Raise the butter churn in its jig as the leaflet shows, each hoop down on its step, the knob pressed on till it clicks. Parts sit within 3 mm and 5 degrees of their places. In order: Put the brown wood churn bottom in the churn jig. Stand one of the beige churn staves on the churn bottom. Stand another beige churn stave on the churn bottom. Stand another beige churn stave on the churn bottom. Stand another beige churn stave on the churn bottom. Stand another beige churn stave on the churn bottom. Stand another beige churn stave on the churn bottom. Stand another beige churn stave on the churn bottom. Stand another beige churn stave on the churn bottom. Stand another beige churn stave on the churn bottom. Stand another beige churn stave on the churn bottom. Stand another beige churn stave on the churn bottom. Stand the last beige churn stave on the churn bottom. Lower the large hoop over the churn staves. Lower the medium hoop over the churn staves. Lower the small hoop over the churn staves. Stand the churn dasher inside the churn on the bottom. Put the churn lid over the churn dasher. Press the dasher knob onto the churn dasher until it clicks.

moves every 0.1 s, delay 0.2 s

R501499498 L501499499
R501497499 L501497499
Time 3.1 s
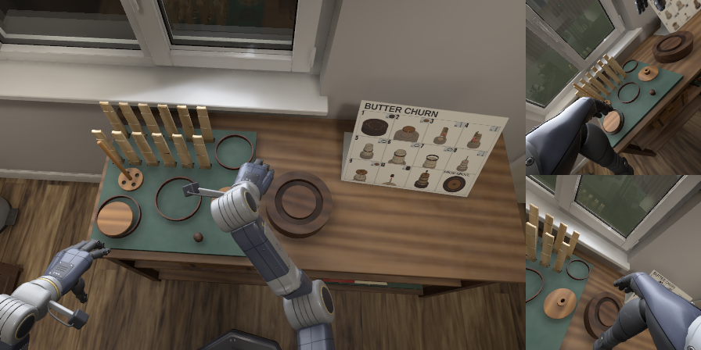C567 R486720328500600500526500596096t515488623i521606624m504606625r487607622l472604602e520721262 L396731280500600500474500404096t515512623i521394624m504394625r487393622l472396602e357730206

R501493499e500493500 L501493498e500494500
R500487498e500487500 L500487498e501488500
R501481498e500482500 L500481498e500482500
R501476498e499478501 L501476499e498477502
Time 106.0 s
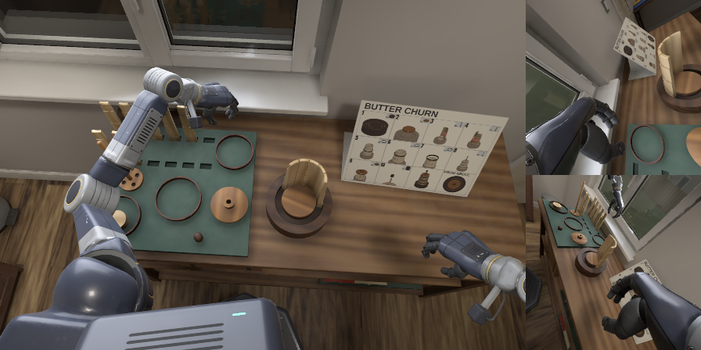C567 R592716285500600500446500584032t515523624i524570626m506570625r490540566l478538559e598657189 L464732388501600500415501447032t515477625i523430625m506430625r490460566l479461560e399704317

L461503523500466501500e494500495
L462504523500466500500e497500498
L462504523500466500500e499498501
L464504521500469501500
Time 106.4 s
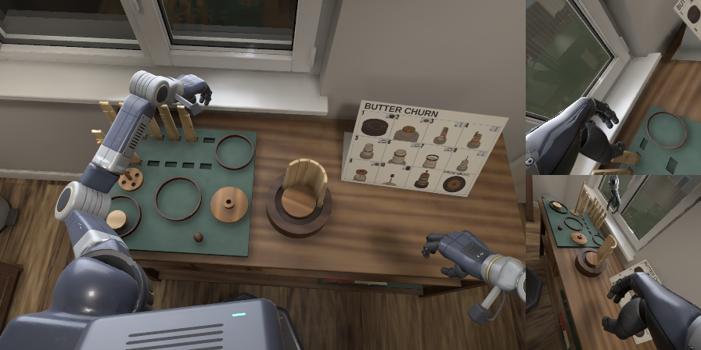C567 R592715285500600500446500584032t515523624i524570626m506570625r490540566l478538559e598657189 L447734399500600500452500412032t515477625i523430625m506430625r490460566l479461560e395705313

L474508515500477501500
L484512509500486501500
L493509503501494501500
hold
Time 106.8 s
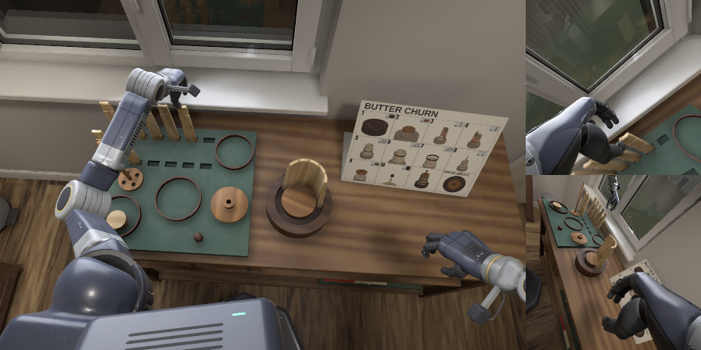C567 R592716285500600500446500584032t515523624i524570626m506570625r490540566l478538559e598657189 L434737407500600499491499400032t515477625i523430625m506430625r490460566l479461560e395704313

L500500499500500500500
hold
L500499499
hold
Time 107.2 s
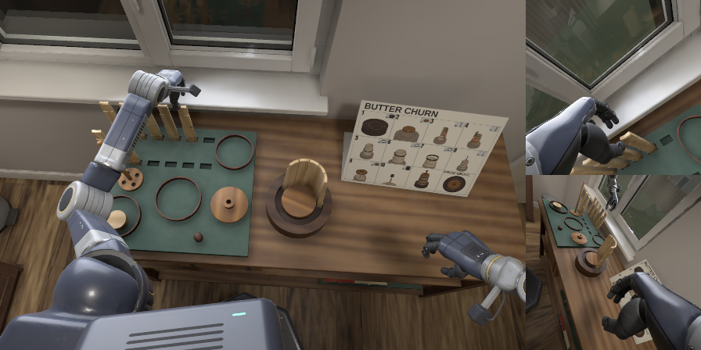C567 R592716285500600500446500584032t515523624i524570626m506570625r490540566l478538559e598657189 L433739408500600500494500400032t515477625i523430625m506430625r490460566l479461560e396705313

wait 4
L501499499
hold
hold
hold
L500509499
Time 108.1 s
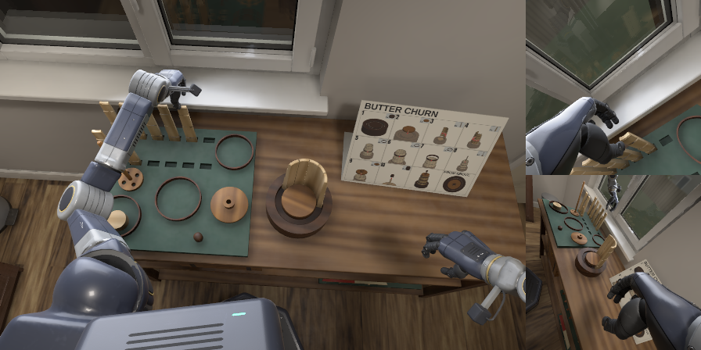C567 R592716285500600500446500584032t515523624i524570626m506570625r490540566l478538559e598657189 L434739408500600500494500400032t515477625i523430625m506430625r490460566l479461560e396705313

L500518499
L501523499500499500500
L501524500
L500522499
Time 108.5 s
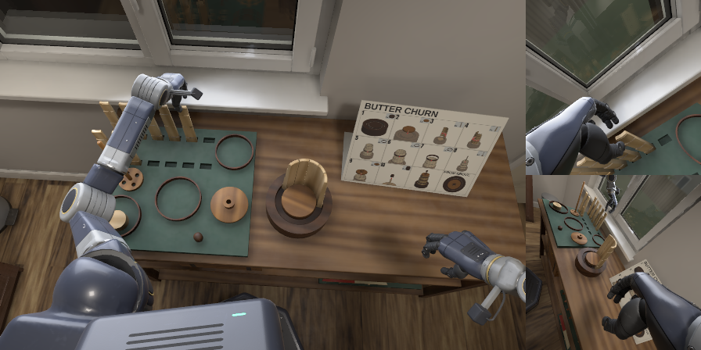C567 R592716285500600500446500584032t515523624i524570626m506570625r490540566l478538559e598657189 L434744408500600500494500400032t515477625i523430625m506430625r490460566l479461560e397707313

L499517499501500500500e501504497
L499509499
hold
L499500499
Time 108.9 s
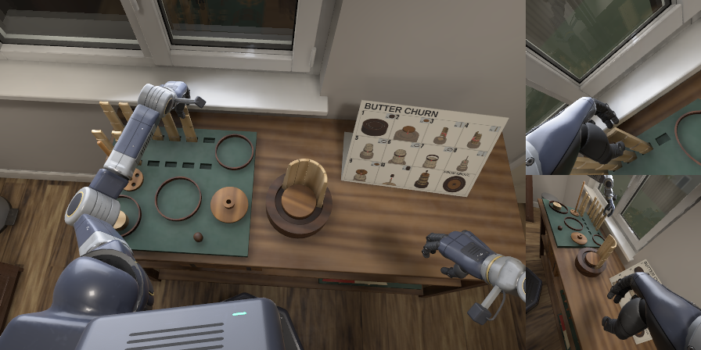C567 R592716285500600500446500584032t515523624i524570626m506570625r490540566l478538559e598657189 L434753408500600500495500400032t515477625i523430625m506430625r490460566l479461560e398710311

hold
Lt500495500i501503500m500504500
Lt500494500i501504500m500505500
Lt500494500m500505500
Lt500494500i500504500m500505500
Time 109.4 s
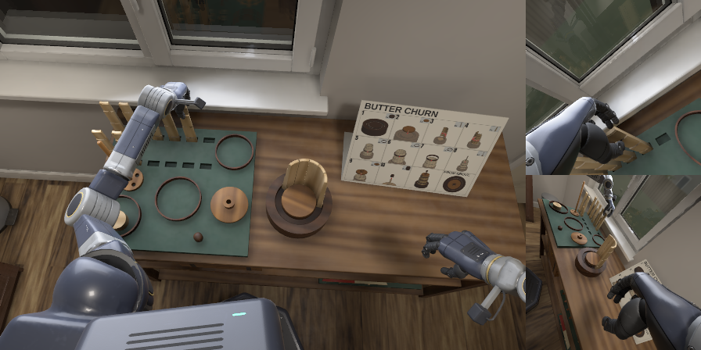C567 R592716285500600500446500584032t515523624i524570626m506570625r490540566l478538559e598657189 L434753408500600500495500400028t515475625i524431625m506432625r490460566l479461560e398710311

Lt500495500i500504500m500505500
Lt500495500i500504500m500505500
Lt500495500i500504500m500505500
Lt500495500i500504500m500505500
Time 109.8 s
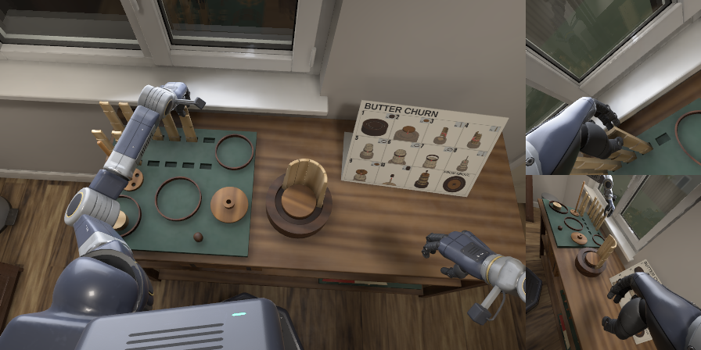C567 R592716285500600500446500584032t515523624i524570626m506570625r490540566l478538559e598657189 L434753408500600500495500400014t515467625i524437625m506439625r490460566l479461560e398710311

Lt500495500i500504500m500505500
Lt500499499i500505500m500501499
L499499499i500505500
Lt500492497i499502499m500504498
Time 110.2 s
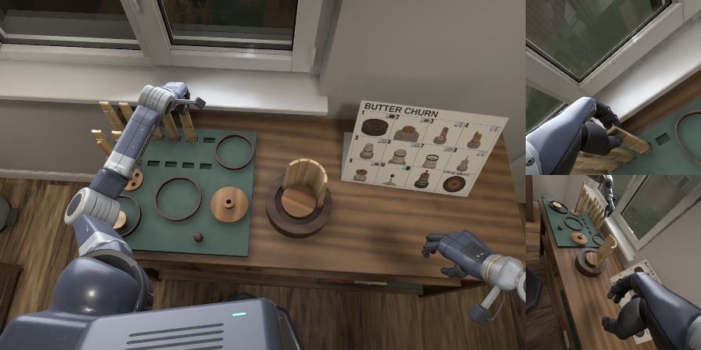C567 R592716285500600500446500584032t515523624i524570626m506570625r490540566l478538559e598657189 L434753408500600500495500400008t515464625i524440625m506443626r490460566l479461560e398710311

Lt501483495i498504498m500508497r500500497l500500498
Lt503475491i498507497m500512496
Lt503475490i498510496m499512494r500500497l501500497
Lt502477491r500500497l501500497
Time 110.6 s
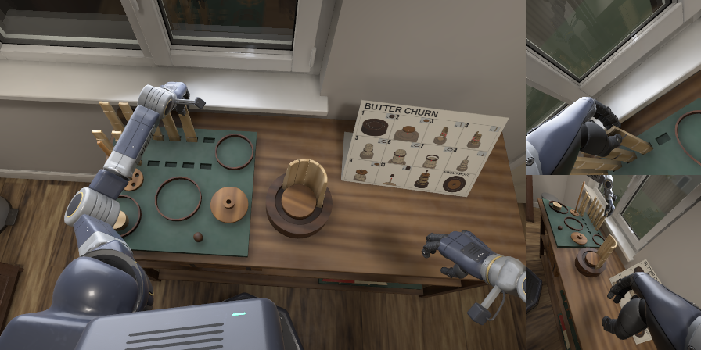C567 R592716285500600500446500584032t515523624i524570626m506570625r490540566l478538559e598657189 L434753408500600500495500400006t515463624i524441625m506443625r490460565l479461559e398710311

Li498511496r500500497
Lr500500497l500500498
Lr500500497l500500498
hold
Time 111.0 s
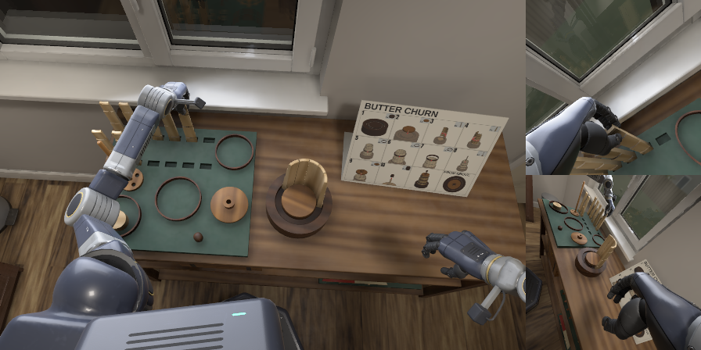C567 R592716285500600500446500584032t515523624i524570626m506570625r490540566l478538559e598657189 L434753408500600500495500400005t515462624i523441625m505443625r490460561l479460555e398710311

Lr500499497l500499498
L500498499
L500492499
L499484499m500512495r499499499l500499498
L499476499
L500469498
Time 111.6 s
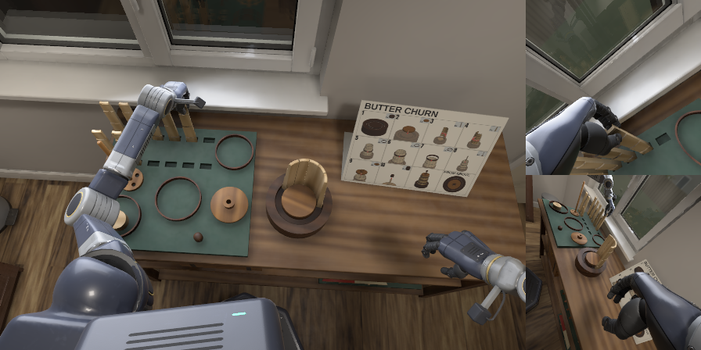C567 R592716285500600500446500584032t515523624i524570626m506570625r490540566l478538559e598657189 L434752408500600500495500400005t515462624i523441625m505443625r491459558l479459553e398710311

L502460496500502500500r500499499
L507457491499506500500e493483508
L520467480499517500500e492489502
L532481470500527500500e494499496
